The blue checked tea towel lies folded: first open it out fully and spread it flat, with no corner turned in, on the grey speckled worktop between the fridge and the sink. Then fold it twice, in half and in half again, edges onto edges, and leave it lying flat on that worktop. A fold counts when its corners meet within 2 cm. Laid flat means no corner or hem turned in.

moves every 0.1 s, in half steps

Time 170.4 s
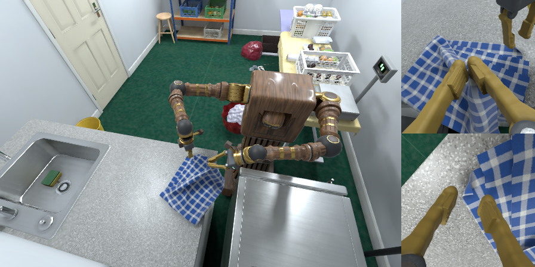C552 R477711378500600500534500406029e464661456 L503687349410544505506500600002e628662359

R498540507
R500536506500500500493
R500526508500500500500
R500512508500502500487
R500500508500504500500
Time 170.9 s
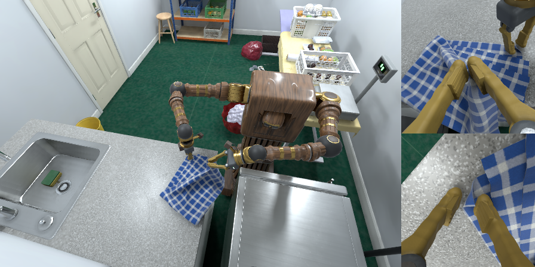C552 R476719378500600500534500406018e464663457 L503687349410544505506500600002e628662359

R500496508500504500494
R499496509
R499496509500504500495
R499496509500504500492
R500496508500504500500
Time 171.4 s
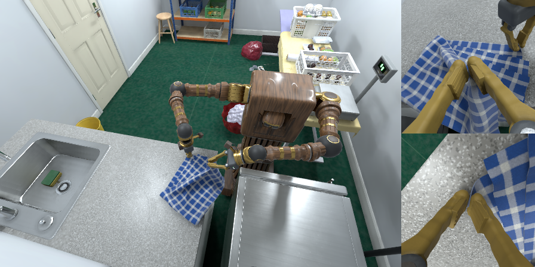C552 R476719379500600500531500405001e464664458 L503687349410544505506500600002e628662359

R500496506500504500500
R502498506
hold
hold
hold
hold
